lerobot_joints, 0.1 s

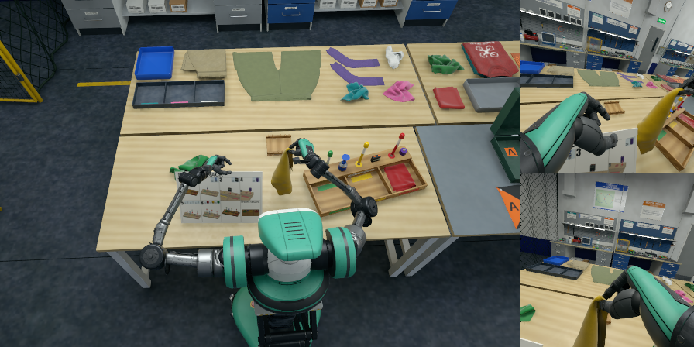R joints 67 36 -32 126 36 -87 71, 524 -79 416, 45 47 -76, 89 -19 41, 0, tips 15 38 125, 17 51 126, 6 45 63, -10 43 56, -22 42 50. L joints 83 86 -60 117 115 -43 39, 481 206 368, 4 -77 -63, -99 4 -11, 17, tips 15 -25 124, 15 -69 126, 6 -43 74, -10 -41 66, -21 -39 59. Torso joints 260. Base. Camera -418 153 1725, 53 -5 -84, -9 -100 0
{"right_j1.pos": 66.9, "right_j2.pos": 36.5, "right_j3.pos": -31.8, "right_j4.pos": 125.8, "right_j5.pos": 36.4, "right_j6.pos": -86.8, "right_j7.pos": 71.4, "right_grip.pos": 0, "right_thumb_x.pos": 14.7, "right_thumb_y.pos": 38.1, "right_thumb_z.pos": 125.2, "right_index_x.pos": 16.9, "right_index_y.pos": 51.1, "right_index_z.pos": 125.6, "right_middle_x.pos": 6.0, "right_middle_y.pos": 45.0, "right_middle_z.pos": 62.6, "right_ring_x.pos": -10.4, "right_ring_y.pos": 42.9, "right_ring_z.pos": 55.8, "right_little_x.pos": -21.9, "right_little_y.pos": 41.8, "right_little_z.pos": 50.4, "left_j1.pos": 82.8, "left_j2.pos": 86.5, "left_j3.pos": -60.5, "left_j4.pos": 117.5, "left_j5.pos": 115.3, "left_j6.pos": -43.1, "left_j7.pos": 38.5, "left_grip.pos": 17, "left_thumb_x.pos": 14.7, "left_thumb_y.pos": -24.6, "left_thumb_z.pos": 124.3, "left_index_x.pos": 15.5, "left_index_y.pos": -68.9, "left_index_z.pos": 125.5, "left_middle_x.pos": 6.1, "left_middle_y.pos": -43.4, "left_middle_z.pos": 74.3, "left_ring_x.pos": -10.0, "left_ring_y.pos": -40.5, "left_ring_z.pos": 66.2, "left_little_x.pos": -20.9, "left_little_y.pos": -39.5, "left_little_z.pos": 59.3, "t1.pos": 259.6, "forward.pos": 0.0, "left.pos": 0.0, "turn_left.pos": 0.0}

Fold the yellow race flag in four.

{"right_j1.pos": 66.6, "right_j2.pos": 37.0, "right_j3.pos": -31.0, "right_j4.pos": 128.0, "right_j5.pos": 37.1, "right_j6.pos": -88.7, "right_j7.pos": 72.3, "right_grip.pos": 0, "right_thumb_x.pos": 20.1, "right_thumb_y.pos": 78.1, "right_thumb_z.pos": 103.6, "right_index_x.pos": 24.8, "right_index_y.pos": 13.2, "right_index_z.pos": 101.5, "right_middle_x.pos": 6.0, "right_middle_y.pos": 44.8, "right_middle_z.pos": 63.2, "right_ring_x.pos": -10.6, "right_ring_y.pos": 43.0, "right_ring_z.pos": 55.8, "right_little_x.pos": -21.2, "right_little_y.pos": 41.2, "right_little_z.pos": 50.9, "left_j1.pos": 82.8, "left_j2.pos": 86.5, "left_j3.pos": -60.5, "left_j4.pos": 117.5, "left_j5.pos": 115.3, "left_j6.pos": -43.1, "left_j7.pos": 38.6, "left_grip.pos": 18, "left_thumb_x.pos": 14.8, "left_thumb_y.pos": -23.9, "left_thumb_z.pos": 124.3, "left_index_x.pos": 15.4, "left_index_y.pos": -69.1, "left_index_z.pos": 125.5, "left_middle_x.pos": 6.1, "left_middle_y.pos": -43.3, "left_middle_z.pos": 74.3, "left_ring_x.pos": -10.0, "left_ring_y.pos": -40.5, "left_ring_z.pos": 66.2, "left_little_x.pos": -21.2, "left_little_y.pos": -39.5, "left_little_z.pos": 59.1, "t1.pos": 259.6, "forward.pos": 0.0, "left.pos": 0.1, "turn_left.pos": 0.0}
